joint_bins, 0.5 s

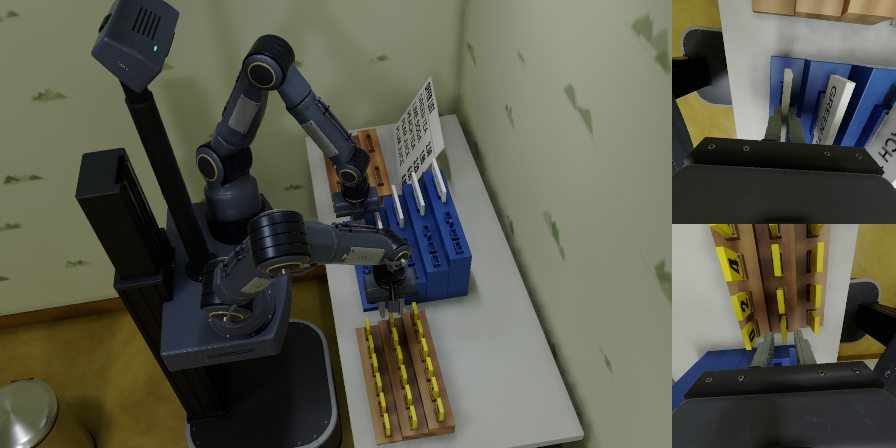R joints 10 24 15 116 -36 48 -60, 401 -218 103, 0 0 -100, -100 0 0, 29. L joints -44 40 -25 118 -5 33 -63, 370 72 67, 0 0 -100, 100 0 0, 7. Torso joints 505. Base. Camera 267 -1039 1370, 3 66 -75, 99 -13 -8

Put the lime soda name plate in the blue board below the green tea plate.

128 128 128 128 128 128 128 66 132 135 130 128 129 120 127 0 128 128 128 128
